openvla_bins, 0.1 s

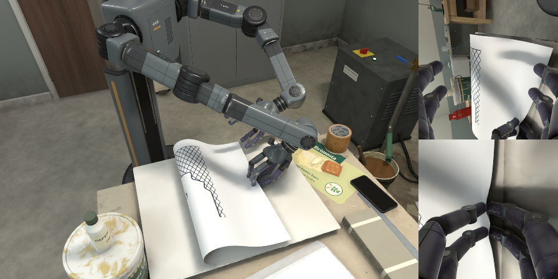R 172 153 1199, -61 69 40, 76 35 55, 0, tips 22 -11 175, 22 7 174, -22 8 174, -22 -9 174. L 118 -34 1264, -84 54 10, 45 58 68, 140, tips 22 80 176, 22 -80 176, -22 -80 176, -22 80 176. Camera 967, -5 -75 -66

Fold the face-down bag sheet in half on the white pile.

128 128 128 128 128 128 0 128 128 128 128 128 128 128 128 128 128 128 128 120 132 123 128 131 130 236 128 128 128 128 128 128 128 128 128 128 128 128
